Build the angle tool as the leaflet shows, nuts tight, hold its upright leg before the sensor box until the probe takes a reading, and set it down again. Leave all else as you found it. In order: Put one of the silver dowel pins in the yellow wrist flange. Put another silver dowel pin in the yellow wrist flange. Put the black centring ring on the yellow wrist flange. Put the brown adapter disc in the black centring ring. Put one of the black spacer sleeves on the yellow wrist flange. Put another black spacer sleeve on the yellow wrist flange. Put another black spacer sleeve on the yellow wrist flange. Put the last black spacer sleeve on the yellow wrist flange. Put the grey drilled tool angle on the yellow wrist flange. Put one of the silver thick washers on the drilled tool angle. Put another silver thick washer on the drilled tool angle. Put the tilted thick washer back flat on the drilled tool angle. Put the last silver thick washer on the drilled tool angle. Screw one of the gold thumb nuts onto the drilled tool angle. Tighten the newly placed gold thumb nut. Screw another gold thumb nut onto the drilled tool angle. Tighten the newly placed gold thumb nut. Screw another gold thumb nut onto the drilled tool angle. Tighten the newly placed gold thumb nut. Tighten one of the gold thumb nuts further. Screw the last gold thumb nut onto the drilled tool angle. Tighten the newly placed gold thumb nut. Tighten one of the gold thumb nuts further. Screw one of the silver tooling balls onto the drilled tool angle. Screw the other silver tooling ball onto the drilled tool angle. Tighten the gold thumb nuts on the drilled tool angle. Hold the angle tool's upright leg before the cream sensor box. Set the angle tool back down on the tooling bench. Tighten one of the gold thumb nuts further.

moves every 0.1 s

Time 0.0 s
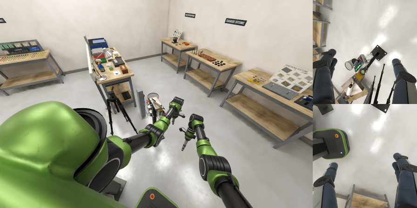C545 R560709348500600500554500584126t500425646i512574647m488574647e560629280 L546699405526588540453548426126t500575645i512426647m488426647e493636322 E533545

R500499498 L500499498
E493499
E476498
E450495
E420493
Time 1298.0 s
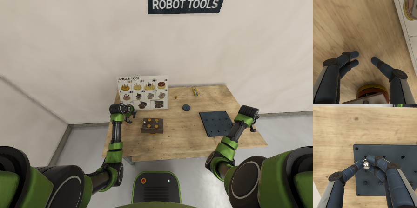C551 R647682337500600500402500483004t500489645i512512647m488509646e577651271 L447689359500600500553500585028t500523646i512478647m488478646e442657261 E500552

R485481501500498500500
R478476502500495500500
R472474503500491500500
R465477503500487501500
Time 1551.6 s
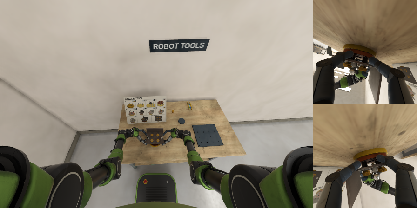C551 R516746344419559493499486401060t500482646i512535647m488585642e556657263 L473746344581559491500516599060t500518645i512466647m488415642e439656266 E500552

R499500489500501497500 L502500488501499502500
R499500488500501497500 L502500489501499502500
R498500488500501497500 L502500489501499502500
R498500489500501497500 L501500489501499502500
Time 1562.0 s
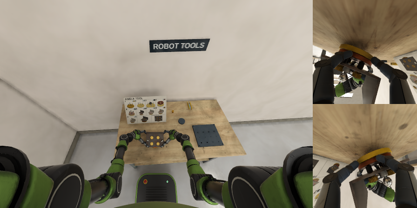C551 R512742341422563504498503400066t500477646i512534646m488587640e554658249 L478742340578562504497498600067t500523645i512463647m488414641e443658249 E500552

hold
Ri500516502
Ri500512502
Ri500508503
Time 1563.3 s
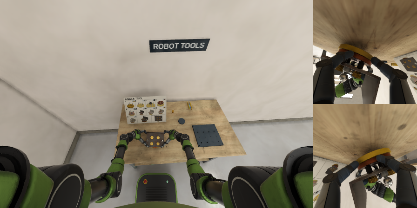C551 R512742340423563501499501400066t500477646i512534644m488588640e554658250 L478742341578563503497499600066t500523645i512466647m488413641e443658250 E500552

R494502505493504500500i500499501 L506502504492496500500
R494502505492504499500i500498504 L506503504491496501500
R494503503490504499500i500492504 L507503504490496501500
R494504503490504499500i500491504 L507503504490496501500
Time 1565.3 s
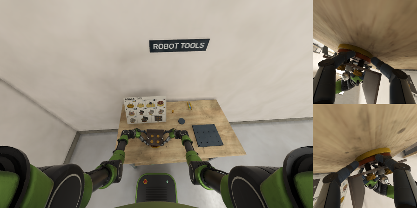C551 R513748343422561490495478403064t500477646i512535649m488582643e554657263 L476748344578562492493522597063t500523645i512469647m488418643e441656263 E500552

R508497500i500499498 L492499499
R507498500i500497498 L493500499
R505499500 L494500498
Ri500499499
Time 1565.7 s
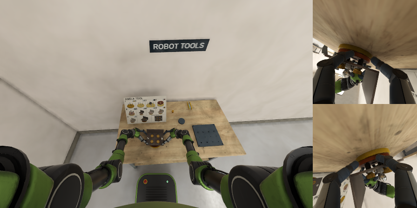C551 R516747344422562490495478403062t500477646i512533647m488579645e555657263 L474748345578562492493522597062t500523645i512467647m488420644e441656264 E500552

hold
hold
hold
hold
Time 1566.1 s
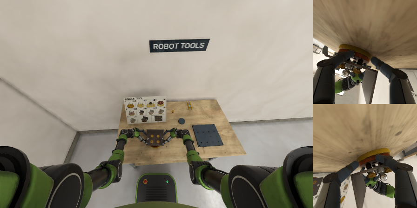C551 R516747344422562490496478402061t500477646i512533647m488579644e555657263 L474748344578563491493522597062t500523645i512467647m488421644e441656264 E500552

hold
hold
hold
hold
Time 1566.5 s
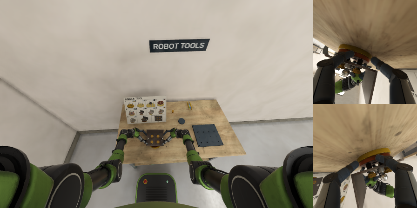C551 R516747344422562489496478402061t500477646i512533647m488579644e555656263 L474748344577563491494522597062t500523645i512467647m488421644e441656264 E500552

hold
hold
hold
hold
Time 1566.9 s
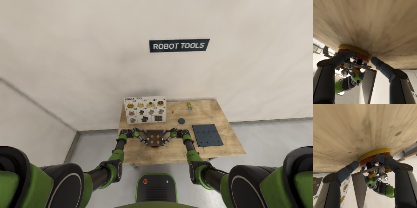C551 R516747344422562489496478402061t500477646i512533647m488579644e555657263 L474748344577563491494522597062t500523645i512467647m488421644e441656264 E500552

hold
hold
hold
hold
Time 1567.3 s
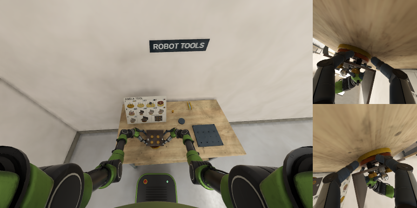C551 R516747344422562489496478402061t500477646i512533647m488579644e555657263 L474748344577563491494522597062t500523645i512467647m488421644e441656264 E500552

hold
hold
hold
hold
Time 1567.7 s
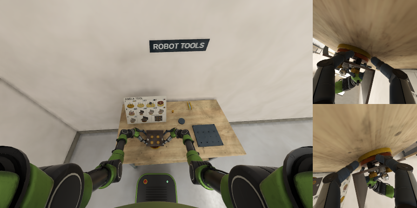C551 R516747344422562489496478402061t500477646i512533647m488579645e555657263 L474748344577563491494522597062t500523645i512467647m488421644e441656264 E500552

hold
R503499499 L497499498
R506499499 L494498498
R511497499503498500500 L488496498504502500500
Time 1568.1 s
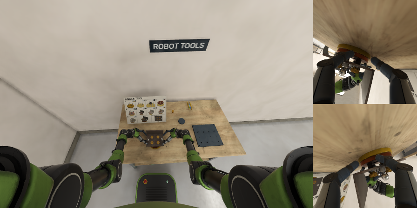C551 R517747344422562490496478402061t500477646i512533647m488579645e555657263 L473748344577563491493522597061t500523645i512467647m488421645e441656264 E500552

R515495499506495500500 L485493498506504500500
R515493497510491499500 L484491498511508500500
R513492496514488499500 L487490498514512501500
R509491495517486499500 L491490497517515501500
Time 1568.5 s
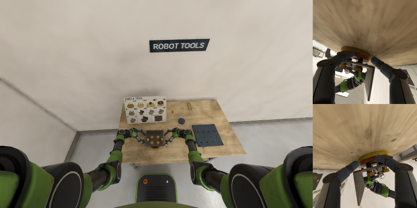C551 R521746343424564489503486401061t500477646i512533647m488579645e556657262 L469746343577564491500514599061t500523645i512467647m488421645e440657262 E500552

R506491495517486500500 L494491496517515501500
R503493496512489500500 L496493496513511500500
hold
R501498499503497500500
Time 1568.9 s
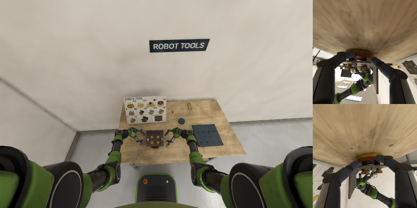C551 R523744342425566489516501401061t500477646i512533647m488579645e557657261 L467743343575566491513499599061t500523645i512467647m488421645e439657261 E500552

hold
hold
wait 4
R499500498
hold
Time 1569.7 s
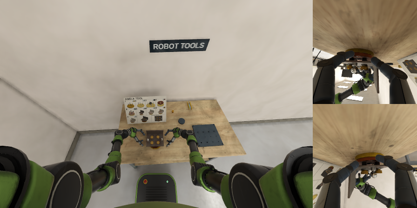C551 R523744342425566489516502401061t500477646i512533647m488579645e557657261 L467743342575566491513498599061t500523645i512467647m488421645e439657262 E500552

hold
R501497497505495500500t500489500m500487502 L499498498505505500500t500511500m500513502
R502495496510491500500m500483502 L499496496510510501500m500517502
R502494495515487499500t500491500m500486501 L498493495515514501500t500509500
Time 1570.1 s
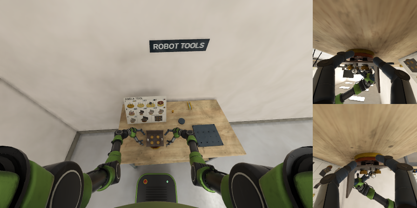C551 R523743341426566489520506402063t500470646i512533647m488567647e557657261 L467743342574566491517495598063t500530646i512467647m488433647e439657262 E500552

R502494496517485499500m500489500 L497492494517516501500m500511500
R503494496518484499500m500489500 L497492494518516501500m500511500
R503493496518484500500m500489500 L497493494518516500500m500511500
R503493495517484500500m500489500 L497494494517516500500m500511500
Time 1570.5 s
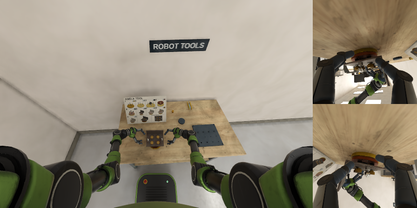C551 R524742340429569489536523410059t500466646i512533647m488553647e557657261 L466741341572569491534477591060t500534645i512467647m488447647e439657261 E500552

R503493494517485500500m500489500 L497495494517516500500m500511500
R503493494517484499500m500489500 L498494494517516501500m500511500
R502493494517485499500m500488500 L499494494518516501500m500511500
R501493494517484499500t500501500i500499500m500500499 L500493494518516501500m500501500
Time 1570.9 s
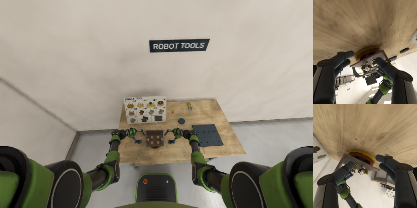C551 R525740339431572490551539423053t500466646i512533647m488540647e558657261 L465739339570571492549461578053t500534645i512467647m488460647e438657262 E500552

R501493494517484500500t500505499i500496500m500499500 L501493494517516500500t500495499i500504499m500501499
R500493494517484500500t500499500i500501500m500494500 L502493494517516500500t500501500i500499500m500504500
R499493495517484500500t500498500i500501500 L504493494517516500500t500501500i500499500m500505500
R498493495518484499500 L504493494517516501500m500505500
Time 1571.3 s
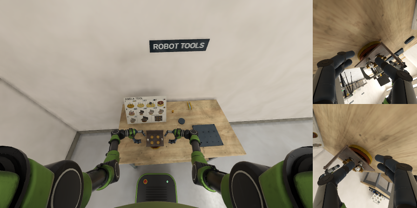C551 R525738337433574492563551441050t500467646i512532647m488535647e558657262 L465738338568573493562448559050t500533645i512468647m488463647e438656262 E500552

R498492495518484499500 L504493494517516501500m500504500
R498493494517485499500 L504494494517517501500
R497493493517485500500 L504494494517517501500
R496495493517484500500 L505495495518516501500
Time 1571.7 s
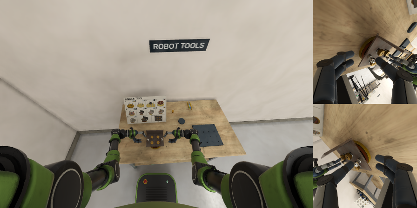C551 R524736336435575496571560464050t500466646i512532647m488533647e558657261 L467736336566575496571440537049t500534645i512467647m488467647e438656263 E500552

R495496494517484500500 L506496495517516500500
R493498495517484499500 L509498496517516500500
R491499496516485499500 L511499497516515500500
R490501498513488499500 L512501498513513500500
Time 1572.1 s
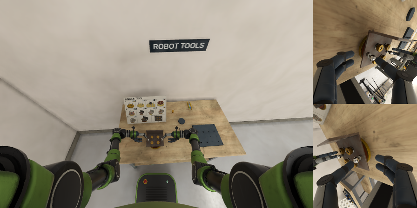C551 R522735335436576499576564488050t500466646i512532647m488533647e558657262 L469735335565576499576436512049t500534645i512467647m488467647e438656263 E500552

R490501499510491500500 L511502499510509500500
R493501499
L504500499
hold
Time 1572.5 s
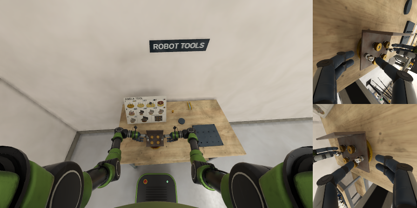C551 R520735334436577500577564500050t500466646i512532647m488533647e557657263 L472736335565576500576435501049t500534645i512467647m488467647e439656265 E500552

hold
hold
R498500499 L501500498
R496500499 L503500497
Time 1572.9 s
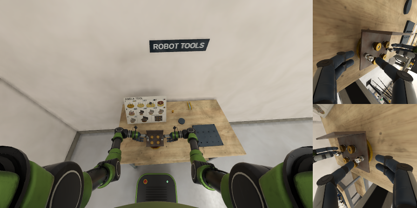C551 R519736334436576500576564500050t500466646i512532647m488533647e557657263 L472736335565576500576435501049t500534645i512467647m488467647e439656265 E500552

R493501500500499500500 L506500495
R491502500 L508500494501499501500
R490503500500498500500 L509502494
R490505499499498500500 L509504495
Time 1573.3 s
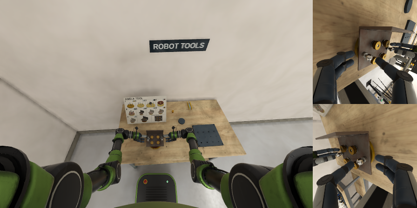C551 R517736335436577499577564501050t500466646i512532647m488533647e557656264 L474736334564577501577436501049t500534645i512467647m488467647e440657262 E500552

R490507498 L509506498501499500500
R489508498 L509508498501499500500
R490509499500499499500 L509509499
R491508499 L508509499
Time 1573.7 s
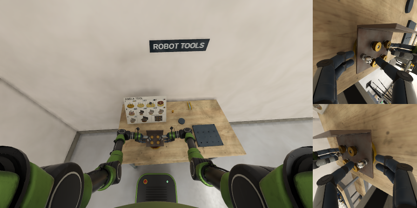C551 R513739334436577498577564501050t500466646i512532647m488533647e556656267 L477739333564577502577436501049t500534645i512467647m488467647e440657262 E500552

R492508499 L508508499
R492508499500500500500 L508507500
R493507499 L508506499
R493506499 L507505499
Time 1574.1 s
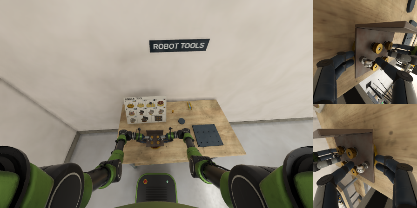C551 R511742335436577497577564501050t500466646i512532647m488533647e556655269 L480741333564577502577436501049t500534645i512467647m488467647e440656264 E500552

R494504499 L506504498
R495503499 L505503499
R496502500 L505501499
R497501500 L504500499
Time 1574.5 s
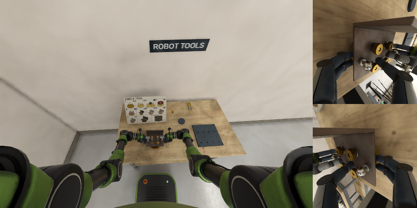C551 R509743334436577497577564501050t500466646i512532647m488533647e555655271 L481742333564577502577436501049t500534645i512467647m488467647e441656265 E500552

hold
hold
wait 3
R499499498t500508500i500491500m500491500 L501500499500499500500t500492500i500508500m500509500
R498499498t500504499i500497499m500497499 L501500500t500497500i500503500m500503500
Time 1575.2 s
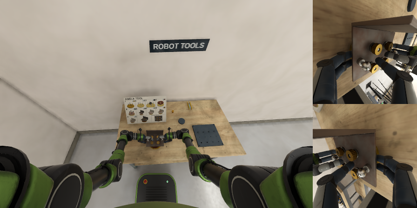C551 R509743335436577497577564501046t500468646i512531647m488531647e555654271 L482742333564577502577436501046t500532645i512469647m488469647e441656265 E500552

Rt500515496i500488497m500488497 L502501500499499500500t500485496i500512497m500511497
R498499498t500505500i500495500m500495500 Lt500495500i500505500m500505500
R498499498 L501501500t500497501
Ri500501501m500501501 L501500500t500500502i500502501m500502501
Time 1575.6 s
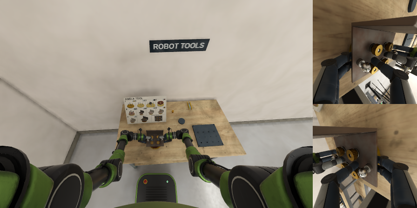C551 R508743334436577497577564501030t500476645i512523646m488524646e555655271 L482743333564577502577436502030t500523645i512476646m488476646e441656265 E500552

Rt500504499i500498499m500497499 Lt500489497i500509498m500509498
Rt500504499i500498499 Lt500499500i500502500m500502500
hold
Ri500499500
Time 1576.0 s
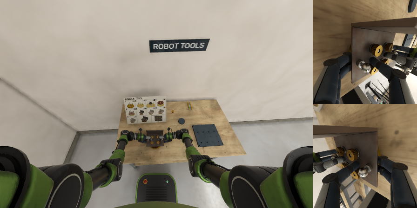C551 R508743334436577497577564501026t500479644i512521645m488524646e555655270 L482743334564577502577436502023t500520645i512480646m488480646e441656265 E500552

hold
hold
R499498498m500497500 L500499499t500498500i500501500m500501500
R499498498501500501500 L500498499501500500500t500490497i500507498m500508498
R499497498 L500497499t500497499i500502499m500503499
